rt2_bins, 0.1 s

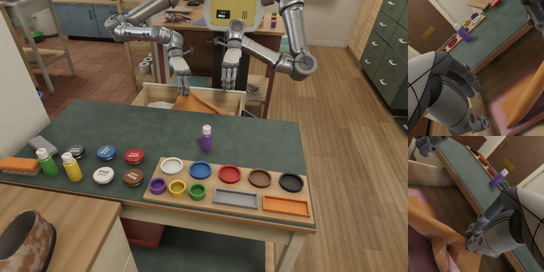R 534 -165 815, 26 4 -96, 84 49 24, 0, tips 17 42 135, 26 54 136, 10 56 137, -11 51 132. L 491 14 842, 18 5 -98, -98 7 -18, 40, tips 14 -23 135, 25 -79 136, 6 -79 136, -11 -80 131. Base. Camera 1506 62 1376, -77 -11 -63, -15 99 0

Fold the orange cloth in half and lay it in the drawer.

0 128 130 133 128 130 137 255 128 128 128 128 128 128 128 128 128 128 128 128 128 128 128 128 128 128 156 128 128 128 128 128 128 128 128 128 128 128 128 128 128 128
